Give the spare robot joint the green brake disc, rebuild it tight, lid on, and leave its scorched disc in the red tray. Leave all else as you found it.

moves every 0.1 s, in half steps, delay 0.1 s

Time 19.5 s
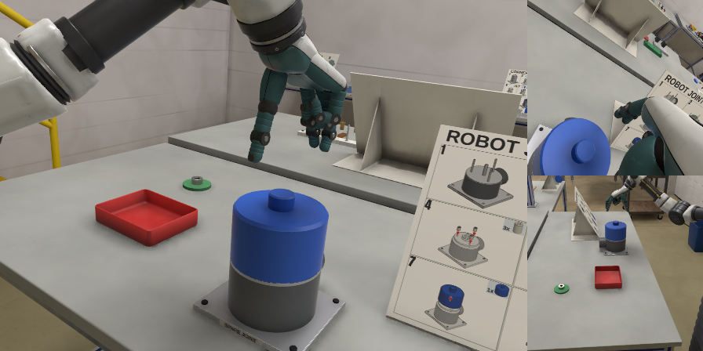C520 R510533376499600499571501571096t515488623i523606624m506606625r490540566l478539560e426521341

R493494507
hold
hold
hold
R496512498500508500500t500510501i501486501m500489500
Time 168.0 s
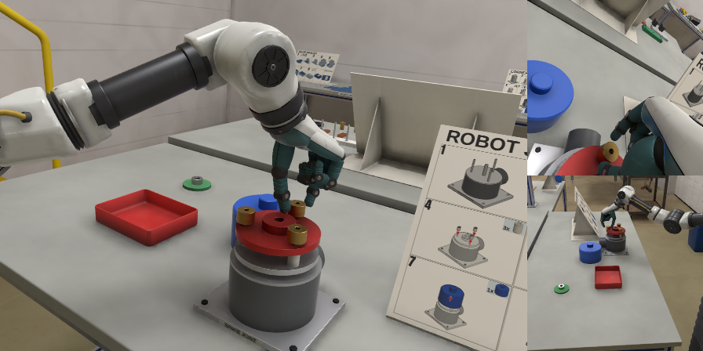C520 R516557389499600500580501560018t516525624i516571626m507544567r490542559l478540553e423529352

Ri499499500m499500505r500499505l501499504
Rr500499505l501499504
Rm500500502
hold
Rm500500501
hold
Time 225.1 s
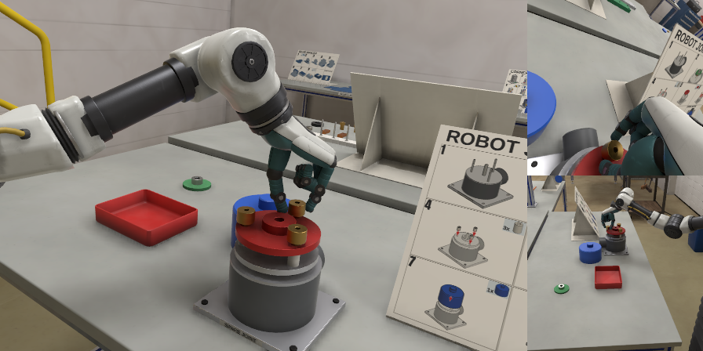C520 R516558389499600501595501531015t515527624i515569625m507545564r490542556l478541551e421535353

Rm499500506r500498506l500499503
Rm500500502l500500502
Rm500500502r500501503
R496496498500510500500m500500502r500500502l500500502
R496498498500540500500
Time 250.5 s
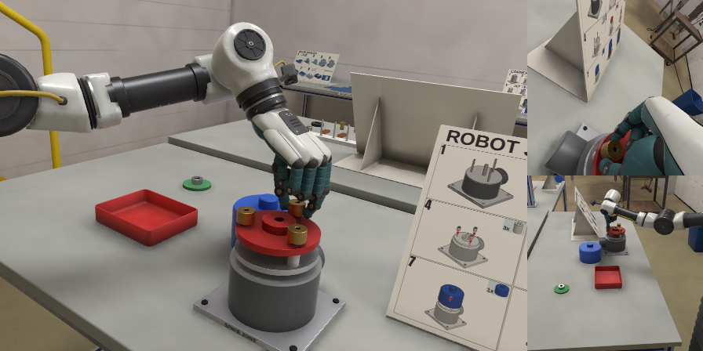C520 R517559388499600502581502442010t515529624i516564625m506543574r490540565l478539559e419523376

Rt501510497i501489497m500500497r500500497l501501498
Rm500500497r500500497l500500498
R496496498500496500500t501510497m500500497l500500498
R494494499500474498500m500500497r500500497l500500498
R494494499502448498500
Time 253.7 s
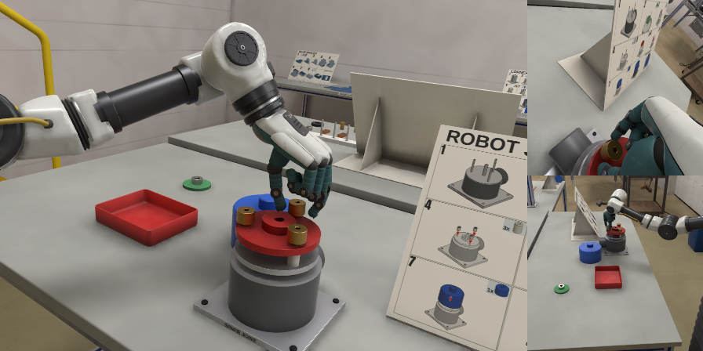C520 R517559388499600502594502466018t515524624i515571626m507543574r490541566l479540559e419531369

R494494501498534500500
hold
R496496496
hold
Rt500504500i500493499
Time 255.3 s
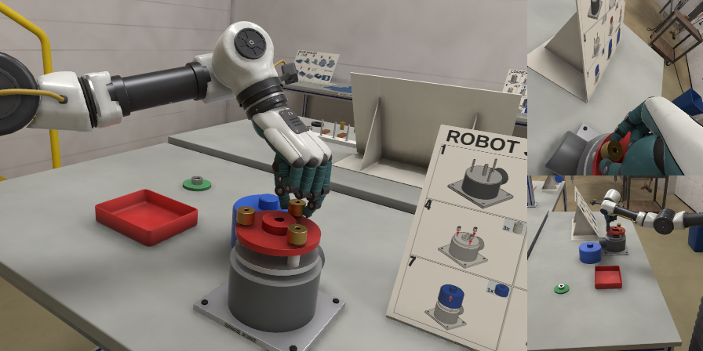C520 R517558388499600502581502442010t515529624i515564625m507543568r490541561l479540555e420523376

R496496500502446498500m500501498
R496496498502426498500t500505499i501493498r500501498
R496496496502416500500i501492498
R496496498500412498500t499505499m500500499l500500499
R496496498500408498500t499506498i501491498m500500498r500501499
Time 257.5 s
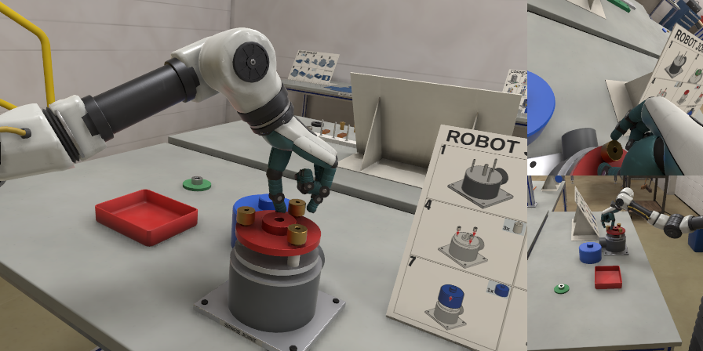C520 R516559389499600501595501531019t515523624i515571626m506543573r490541562l478540557e421534354

R496496500500566500500r500500502
R496496500500586500500r500500502
R494496499498590502500
R494494499498584502500r500500502
R496494500498574500500r500499501
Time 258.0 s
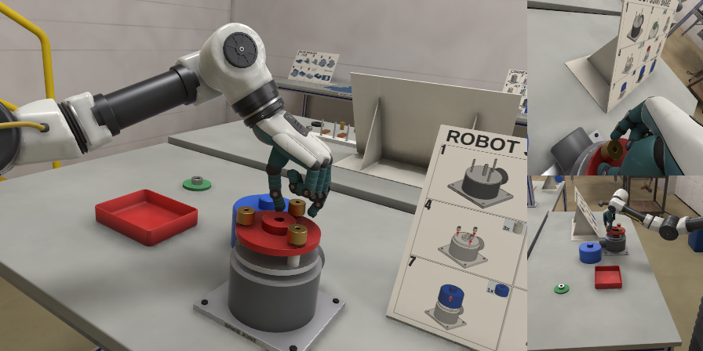C520 R516559388498600502596502472018t515523624i516570626m506543574r490541565l478539559e419533365

R498496500498560500500r500499501
R496496498498534500500
hold
hold
hold
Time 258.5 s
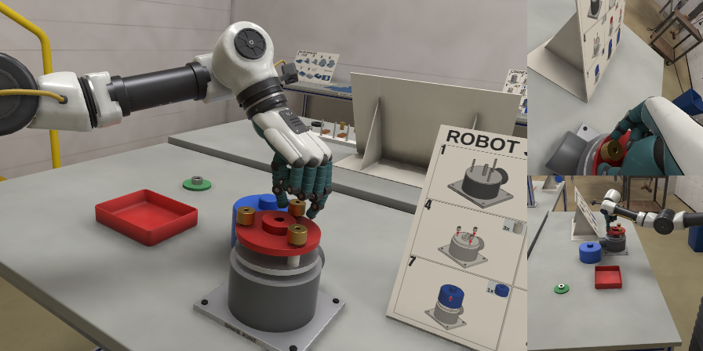C520 R517558388499600502581502442018t515523624i516570626m506543574r490540566l478539559e420523376

Rt500503500i500495500
Rt500505500i500494500
hold
Rt500504500
Rt500503499i500494498m500500499r500500499
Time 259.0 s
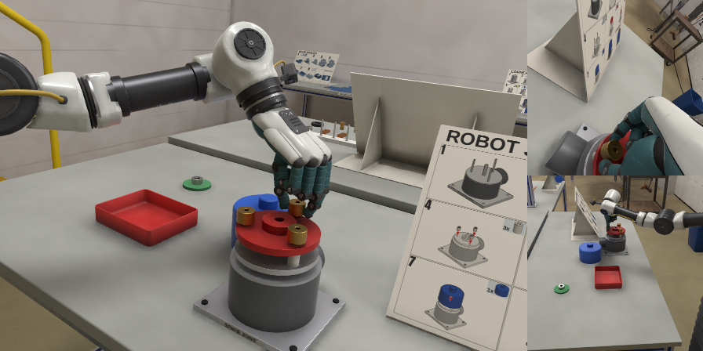C520 R517559388499600501581502442012t515528624i516565626m506543574r490540566l478539559e420523376

Rt500506498i501490497m500500497r500500497l501500498
Rt500509497i501488496
Rm500500497r500500497l501500497
Rt501510498m500500497r500500497
R494494501500478498500m500500497l500500498
R494494499502452498500m500500497r500500497l500500498
R496494498502430498500t501509498i502489497m500500497l500501498
R498494498500418500500t500508498i502488497m500500497r500501497l500501498
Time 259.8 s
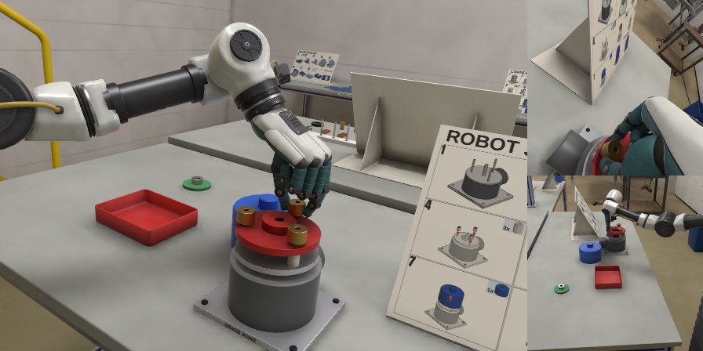C520 R516559388499600501589501455009t516530624i515564625m506544568r490540561l479540555e419529372

R498496498500412500500
R496496498502410498500m500500497r500501498l500501498
R496496498502422498500
R496496498502454498500
R496496498502484500500t498507498i501490497m500501499r500501499l500501499
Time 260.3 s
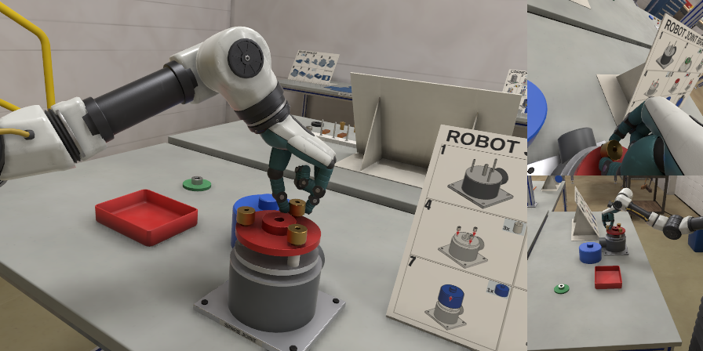C520 R516559388499600501597500524009t517530624i515563625m506544564r490541557l478541552e421535355

hold
Ri501491497m500501499
Rt499506498i501492498r500501499
Rt500503499i501497499
Rt500499500i500501500r500499500
Rt500497500i500503500m500500501r500499501
Rt500495500i500504500
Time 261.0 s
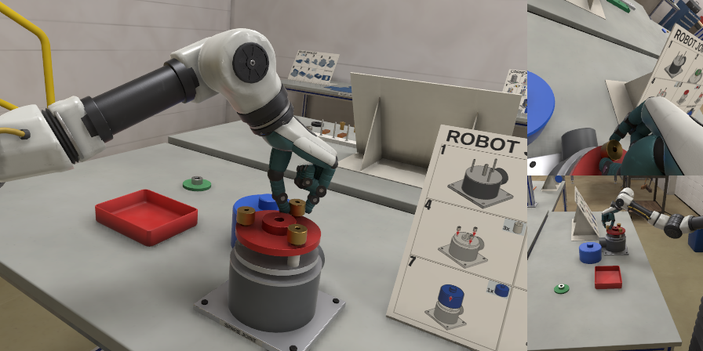C520 R516559388499600501595500531011t516529624i515564625m507545563r490542556l478542551e421535353

hold
Rt500498500i500503500m500499502r500500502l500499501
Rm500499505r500499504l501497503
Rt500499501m500498507r500499503l500499503
Rt499499501i500501500m500499507r500499506l501499505
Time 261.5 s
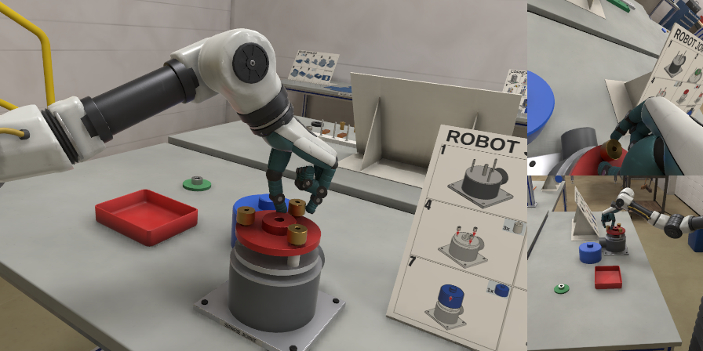C520 R516559388499600501595500531017t516524624i515569625m507544565r490541559l478541552e421535353

R496494500500502500500m500500502l500499504
R496494500500528500500m500500502l500500503
R496496500500562502500m500500502r500500502l500500502
R496496500500584502500l500500502
R496494502498590500500m500501502
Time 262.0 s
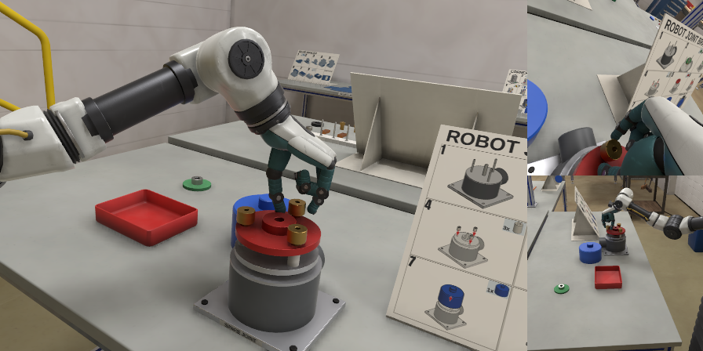C520 R516559388499600502599501513018t515523625i515570625m507543572r491540565l478540558e420535357

R496496500498588500500
R494496501498584500500
R494494499498564500500
R494494499498534500500
hold
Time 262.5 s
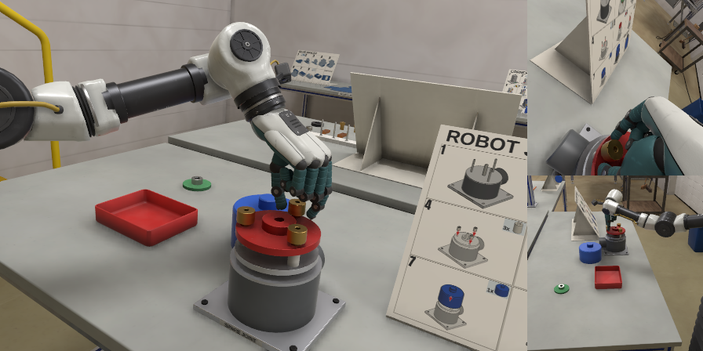C520 R516559388499600502584502446019t515523625i515570625m507543574r491540565l478539559e419526374

hold
hold
Rt500506500i500495500
hold
Ri500495500
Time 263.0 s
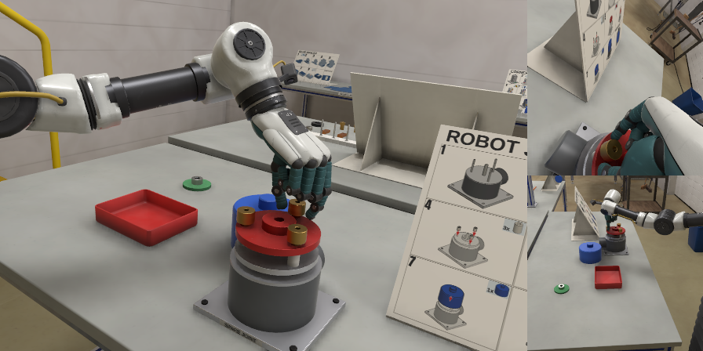C520 R516559388499600502581502442017t515524625i515569625m507543574r491540565l478539559e419524376

Rt500504499i500497499
Rt501507498i501493498m500500498r499501499l501500499
Rt501511497i501489497m500500497r500500497l501500497
Rt501511497m500500497
Rm500500497r500500497
R496494500500496500500m500500497r500500497l500500498
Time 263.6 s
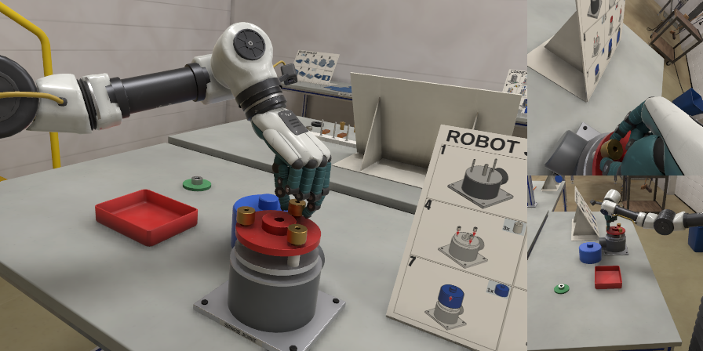C520 R516559388499600502581502442009t515530624i515564625m507544571r491540563l479539557e419524376

R496494498500470498500m500500497l500500498
R496496498500442498500i502490497m500500497r500500497l500501498
R496496496502422498500
R498496498502412500500m500500497r500501497l500501498
R498496500502410500500
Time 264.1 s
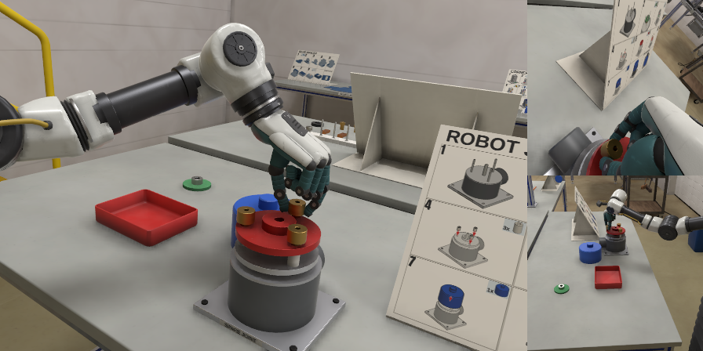C520 R516559388499600501598501478009t516531624i516564625m507544567r490540559l479540554e419533367

R496494502500410498500t499510497m500500497l500501498
R496494502502434498500m500501498r499501499l500501498
R496494500502466498500
hold
Rr500501499
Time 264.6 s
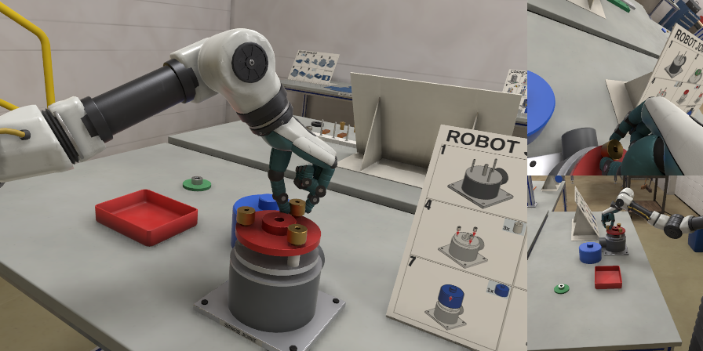C520 R516559388499600501595500532009t516530624i516564625m507545563r490541557l478542551e421535354

hold
R498496500t500507498i501494498
Rt500502500i500499500r500500501
Rt500499500i500502500r500499501
Rt500497500i500504500
Rt500497500i500504500
Ri500502500
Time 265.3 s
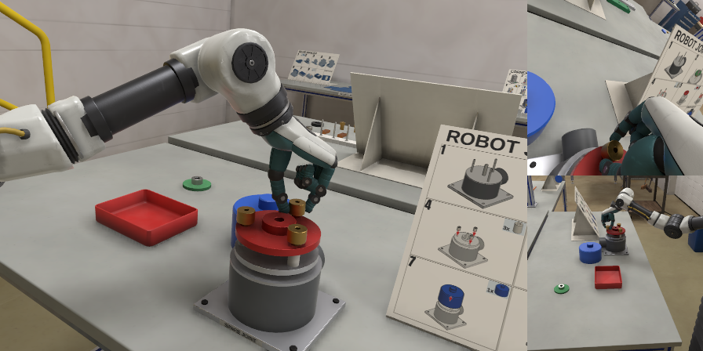C520 R516559389500600501595500531013t515528624i516566625m507545563r490541557l478542551e421535354

Rt500498500m500500501r500500501l500500501
Rt500498500i500501500m500499505r500500502l500498504
Rt500498500m500498507r500499506l500499503
R496494498m499499507r500499504l501498505
R496494498500510502500t500499500i499501501m499500506l500500503
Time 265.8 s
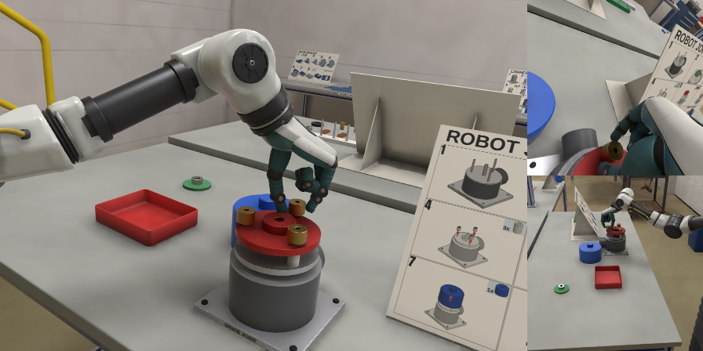C520 R516559389500600501595500531017t515525624i516569625m507543569r490540561l478540554e421535353

R496494498500542502500m500500502r500500502l500500503
R496494500500572502500m500500502l500500502
R496494502498588500500m500501502r500500502
R496494502498590500500r500500502
R494496501498582500500r500500502l501500501
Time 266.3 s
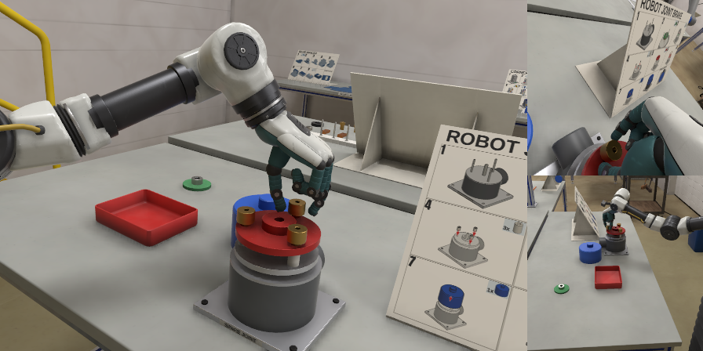C520 R516558388498600502599502484018t515524624i515570626m506543573r490540564l478540558e420534362

R494496499498576500500r500500502
R496496498498554500500
R496494500498528500500l500499501
hold
R494496499
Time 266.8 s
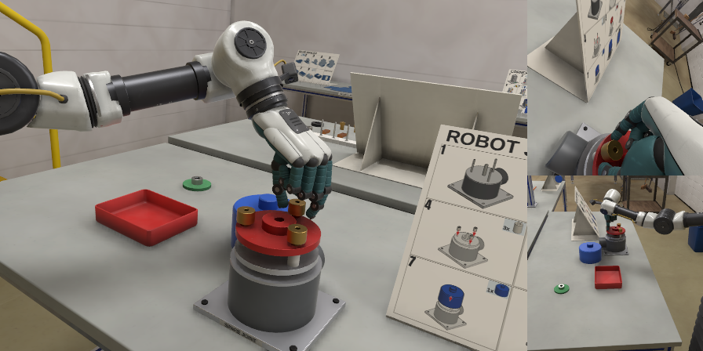C520 R517558388499600502581502442018t515524624i515570626m506544574r490540566l479539560e420523376

hold
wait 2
Rt500501500i500497499
Rt500505500i500494499
Ri500494500
Rt500504500
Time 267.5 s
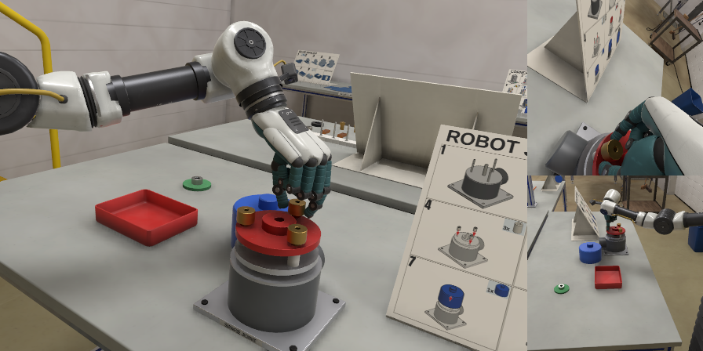C520 R516558388499600501581502442014t515526624i515567625m506544574r490540566l479539560e420523376

Ri501498499r500500499l500500499
Rt500505499i501494498m500500497r500500497l500500498
Rt501504498i501496498l501500497
Rt500504499i500495499m500500497r500500497
Rm500500497r500500497l501501497
Rm500500497
Rt501504499m500500497r500501498
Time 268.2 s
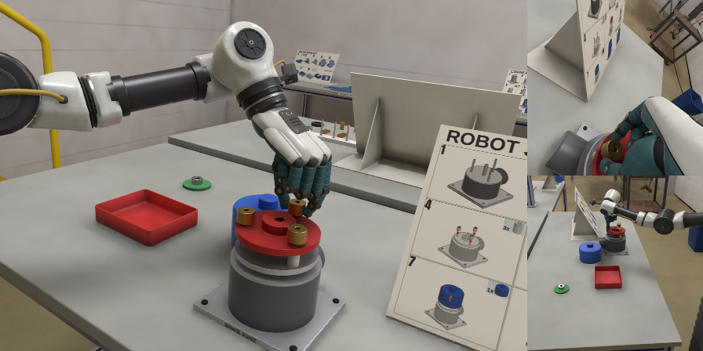C520 R516558388499600501581502442011t515529624i515565625m506544571r490540562l479539557e420523376

R496496498502482498500t501505499i501495499m500500497r500501498l500501498
R496496498502454498500
R496496498500430498500t501505499i501494499m500500498
R496496498500418500500t500505499i501493499r499501499
R496496498502412500500t499506498i501492498m500500498r499501498l500501499
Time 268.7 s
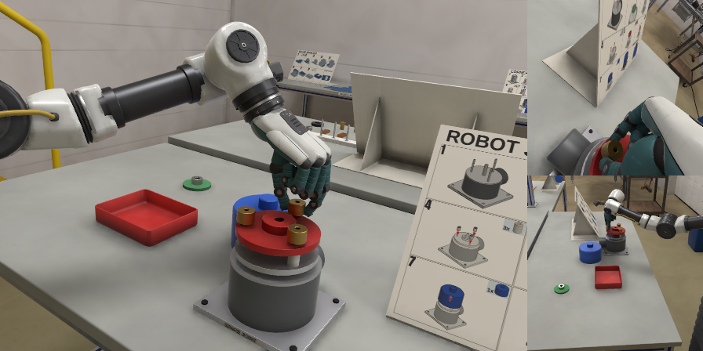C520 R516559388499600501594501465010t516530624i515565625m506544566r490541559l479540554e419531369

R496496498502410500500t499508498i501492498l500501498
R496496498502420498500t499509498i501490497m500501498r500501498
R496494498502450498500r500501498
Ri502490497m500501498l500500499
R496496498m500500499r500501499
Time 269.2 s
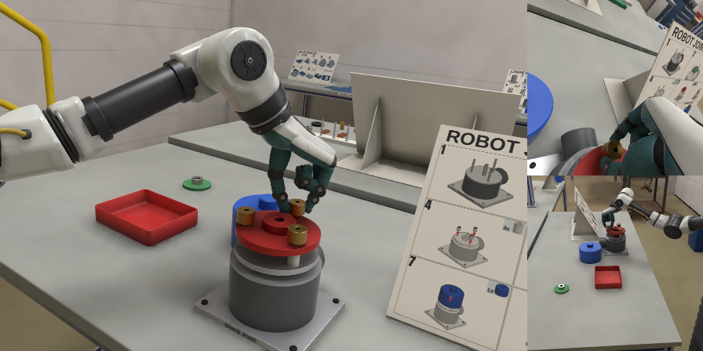C520 R516558389499600501595500530009t516531624i515564625m507545564r490542557l478542552e421535354

Rt499506498i501493498
Rt499505498i501494498
Rt499502499i500497499
Rt500499500i501500500
Rt500497500i500502500
Rt500495500i500504500
hold
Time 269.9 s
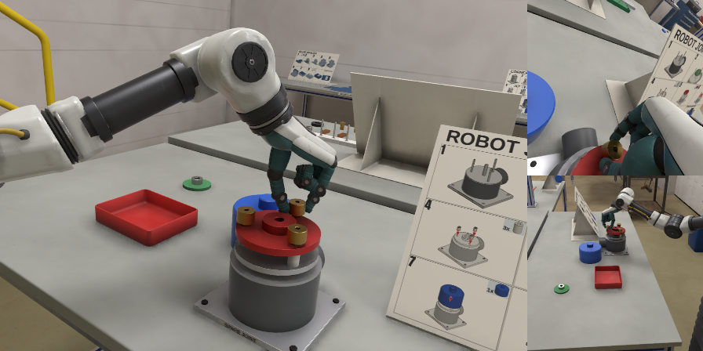C520 R516558388499600501595500531012t516529624i516566625m507545563r490543556l478542551e421535353

R496496500m500500501r500499501l500500501
Ri500501500m500499505r500499502l500499504
Rt500499500i500501500m500500506r500498506l500499503
Rm500500506r500499504l501498505
R498496498m500500503l500500503
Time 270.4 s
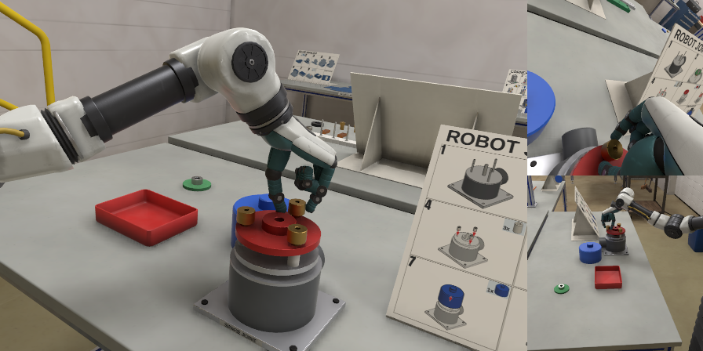C520 R516559388499600501595500531017t516525624i515569625m507544567r490541559l478541554e421535353

R498496498500524500500m500500502r500500502l500500503
R498494498500558502500m500500502l500500502
R496496502500584502500r500500502
R496494502498592500500m500500502r500500502
R494496503498586500500m500500502r500500502l501500501
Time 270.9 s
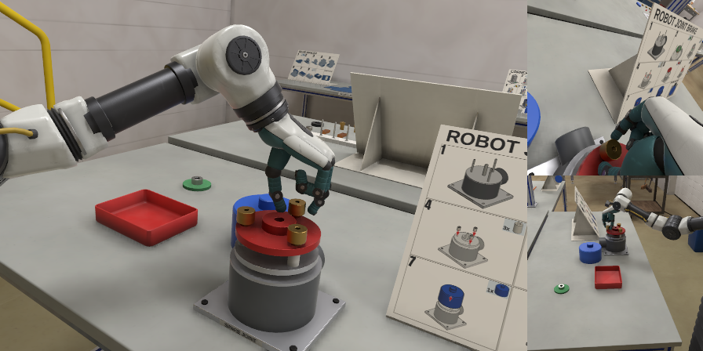C520 R516558388498600502600502499018t516524624i515570625m507544571r490541563l478540558e420535360

R496494500498576500500r500500502
R498494498498566500500
R496494498498542500500m500499501l500499501
R494494499
hold
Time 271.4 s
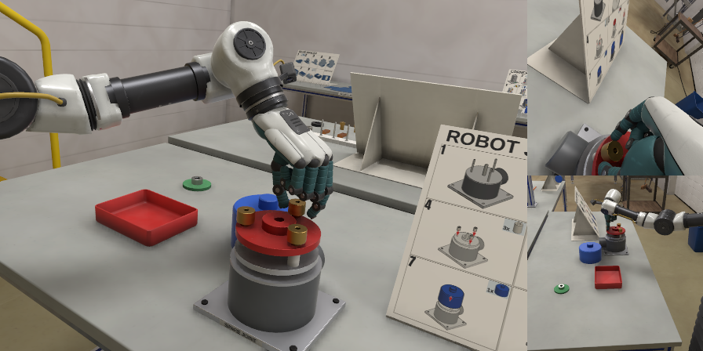C520 R517558388499600502582502443018t516524624i515570625m507544573r490541565l479539559e420523376

hold
hold
Rt500503501i500496500
hold
Ri500496500
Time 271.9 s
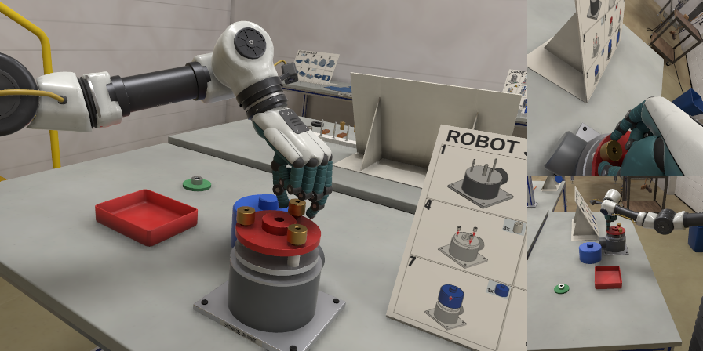C520 R517558388499600502581502442016t516525624i515568625m507543574r490541565l478539560e420523376

Ri500499500
Rt500506499i501495499m500500499l500500499
Rt499503500i499498500m499500501
Rt500504499i500497499m499500500
Rt500508498i500493498m500500498r500500498l501501498
Rt501511497i502490497m500500497r500500497l501501497
Rm500500497
Rt501511497i502490498m500500497r500500497l501500498
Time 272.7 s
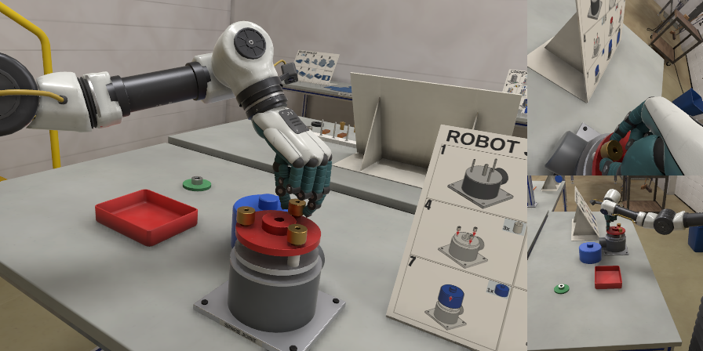C520 R517558388499600502581502442009t515530624i515564625m506543572r490541564l479540558e420523376

Rm500500497r500500497l500500498
Rm500500497l500500498
Rm500500497r500500497l500500498
R496496498500486500500
R496496498500458500500m500500497r500501497l500501498
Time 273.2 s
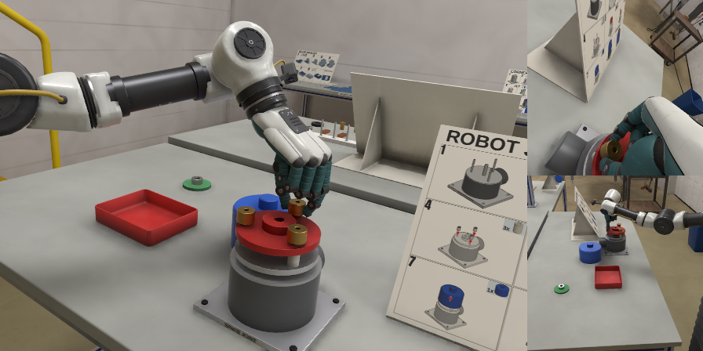C520 R517558388499600502581502442009t515530624i516563625m506543567r490541560l479540554e420523376

R496496498500432498500
R496496498502418498500t500509497i500492497m500500497l500501498
R498496498502412498500t500508498m500501498r499501499
R498496500502410500500l500501499
R496494500502416498500t499510498i501491498m500501499r500501499
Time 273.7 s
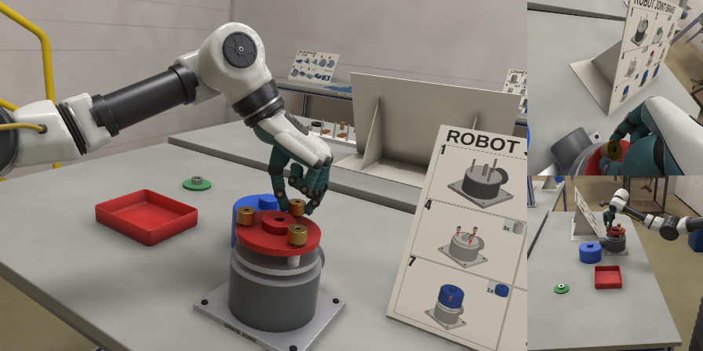C520 R516558388499600501600501492009t517530624i515563625m506544563r490542557l478541552e420535362

R496494500502444498500t499511497r500501499
hold
Ri502490497
Rt499510497
Rt499509498i502491498
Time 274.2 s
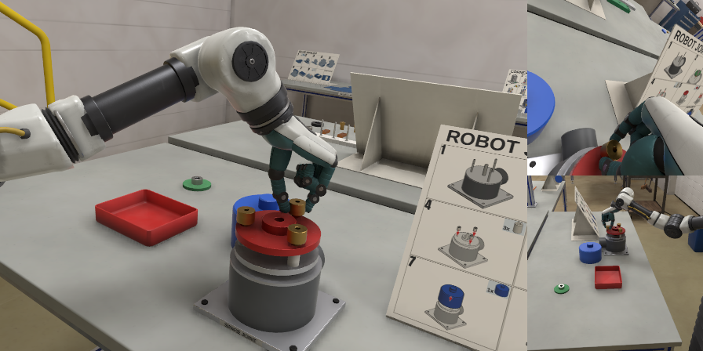C520 R516558388499600501595500531009t516530624i515564625m506545562r490543556l478542551e421534354

Rt500504499i501496499
Rt501500500i499501500
Rt500498500i499503500
Rt500496500i499505500
Rt500496500i500504500
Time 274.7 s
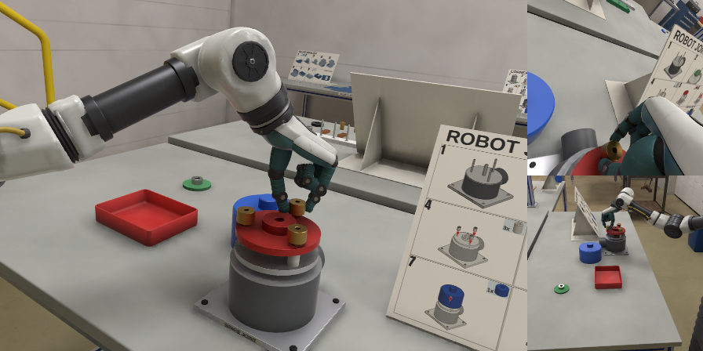C520 R516558389499600501595500531013t516528624i515566625m506545562r490543556l478542551e421534353

hold
Rt499498500m500499505r500500503l501498502
Ri500501500m500499506r500499504l501497503
R496496498m500501507r500498507l500499504
Rm500501504l500499503
